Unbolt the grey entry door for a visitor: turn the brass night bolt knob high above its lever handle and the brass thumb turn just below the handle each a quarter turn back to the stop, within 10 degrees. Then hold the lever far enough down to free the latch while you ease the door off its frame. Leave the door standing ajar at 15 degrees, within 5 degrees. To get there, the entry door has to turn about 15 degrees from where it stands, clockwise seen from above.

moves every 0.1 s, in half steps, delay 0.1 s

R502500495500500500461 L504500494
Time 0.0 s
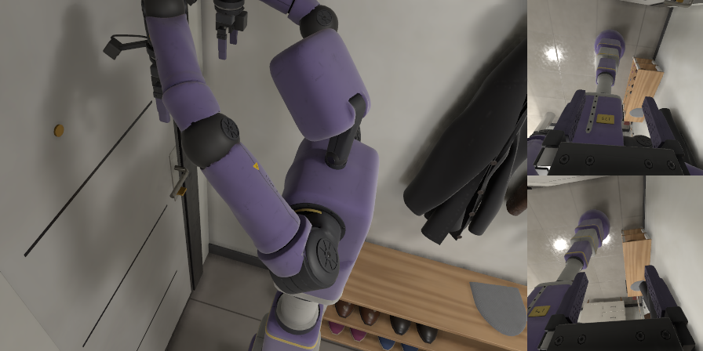C546 R487629477500600500528500596068e537601459 L466619404500600500528500596068e488598359

R500506500501502508500 L504502492
R494518508503508520500 L506506492
R488532519504514535500 L509512490
R483540525503518546500 L511518488
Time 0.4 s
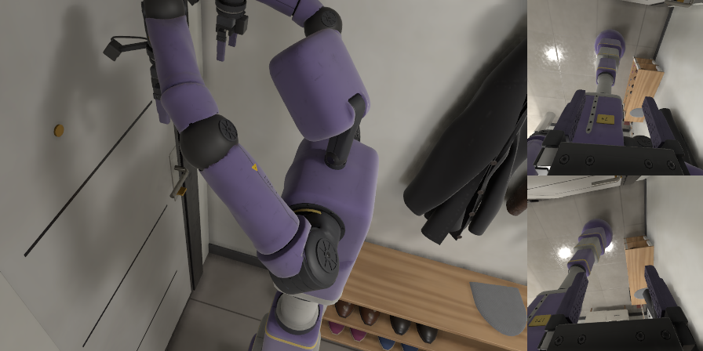C546 R485632479490599501532502595068e540602461 L466620404500600500528500596068e488598358

R479542524501520551500 L512524485
R476542523497522552500 L511528483
R473544520493524553500 L511530482
R472542518491524554500 L512532481
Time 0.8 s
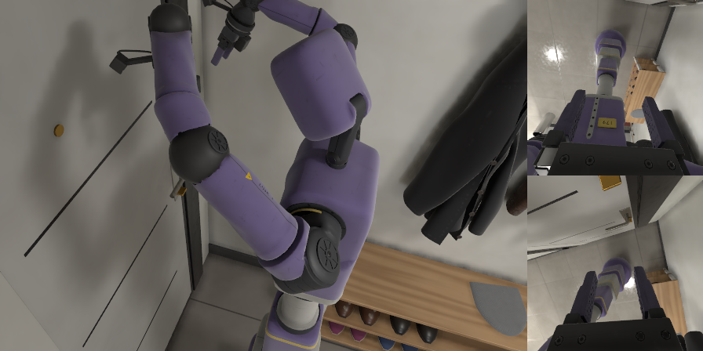C546 R480642485454589505543517589037e553615469 L468625402500600500528500596068e485598352

R472540516485526554500 L514534480
R471540514481528555500 L514536480
R471540514475530555500 L514536480
R474538511468530555500 L512534481
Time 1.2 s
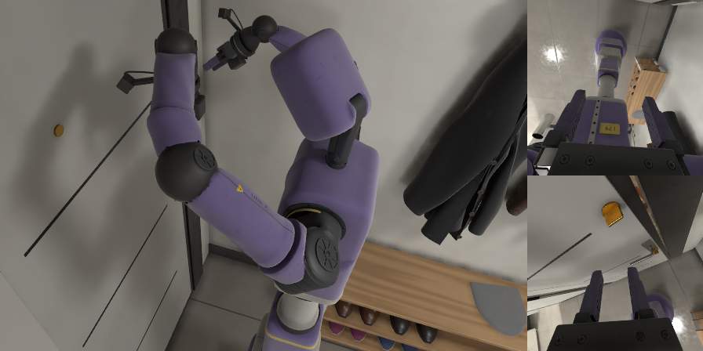C546 R472651490424564508547546575029e559638473 L470633398500600500528500596068e481600345

R475538508460532556500e509598478 L512532481e495506485
R477538508454532558500e505590471 L513530483
R479538507446532559500e494596460 L511526483
R479538505441532561500 L510522486
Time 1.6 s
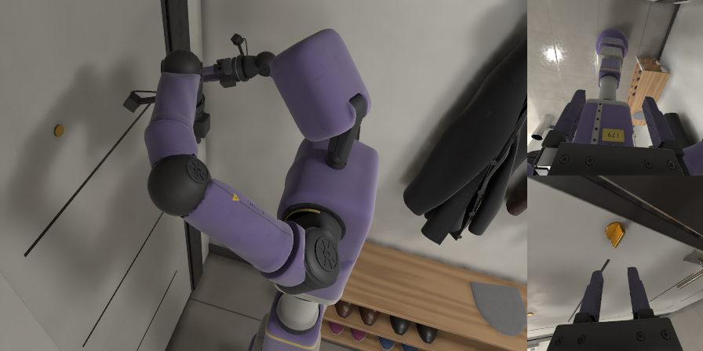C546 R466660493406530514533583544029e561661469 L473641395500600500528500596068e480601340

R479534501442528554500 L507518489
R482526498452522544500 L504512492
R490516497468516530500 L504504494
R499508496
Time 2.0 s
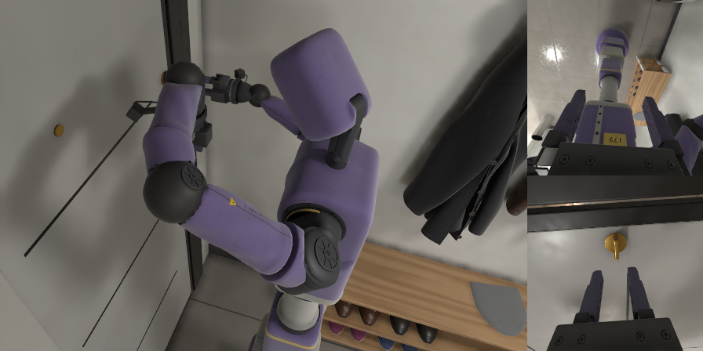C546 R461666494403502526503600503029e556681457 L473644394500600500528500596068e478602338

hold
R503498497500500500500
L503500497
hold
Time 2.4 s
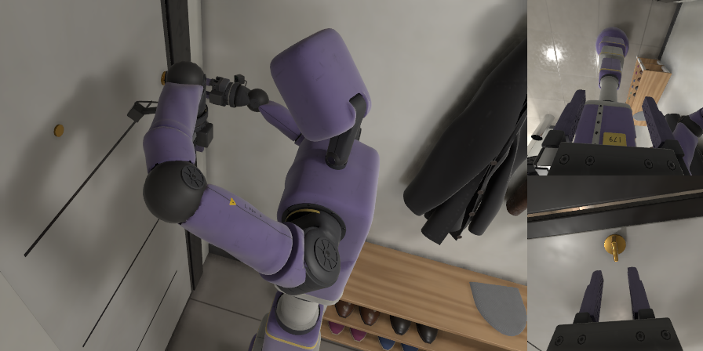C546 R461667494404500528500600500029e554684454 L474644394500600500528500596068e479602338

hold
R502498495
R504496492 L504498492
R506494492 L503498490
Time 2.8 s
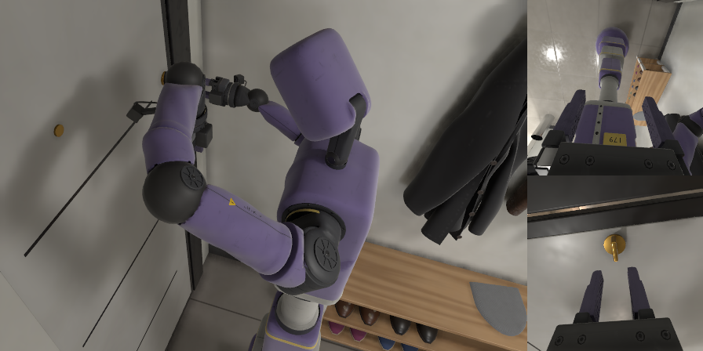C546 R461667494404500528500600500029e554684454 L474644394500600500528500596068e478602338

R504496494
hold
hold
R467498507
R434498517
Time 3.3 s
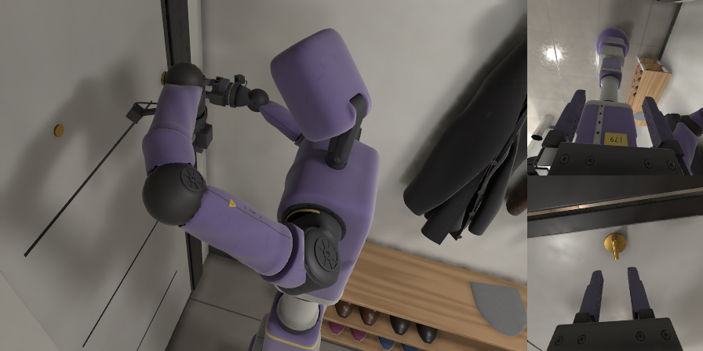C546 R461667493404500528500600500029e554684454 L474644393500600500528500596068e478602337

R430498518
R443498513
R461496509
R476496504 L507498495
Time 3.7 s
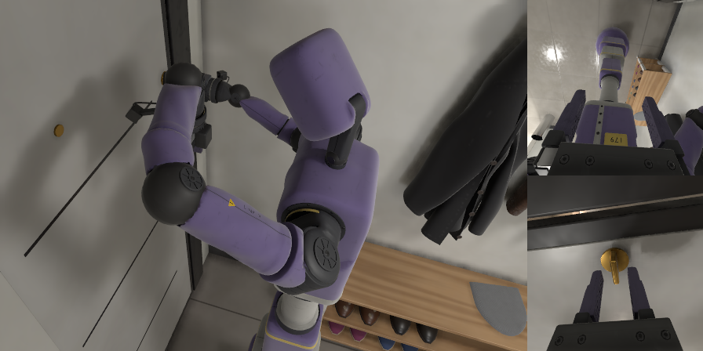C546 R447667498404500528500600500029e541680457 L473644393500600500528500596068e478602337

R491496499
hold
hold
R502498495500500500471
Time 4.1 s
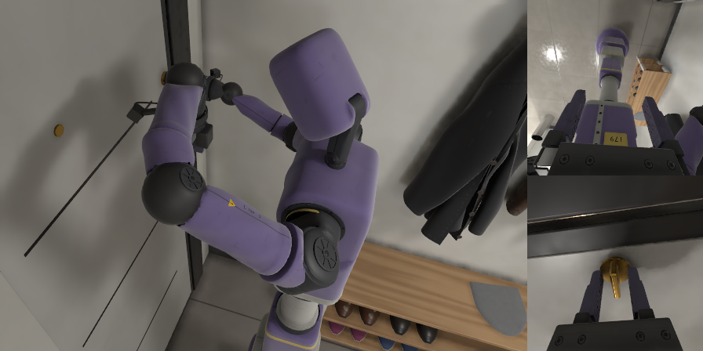C546 R443667499404500528500600500029e537678458 L474644393500600500528500596068e479602337

hold
hold
hold
hold
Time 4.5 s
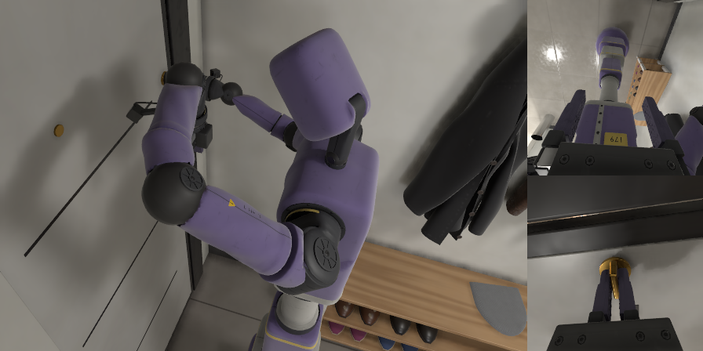C546 R443667499404500528500600500008e537678458 L474644393500600500528500596068e478602337

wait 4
R502498493506500498500
R502498495535500490500
R502498495567500481500
R502498495588500474500
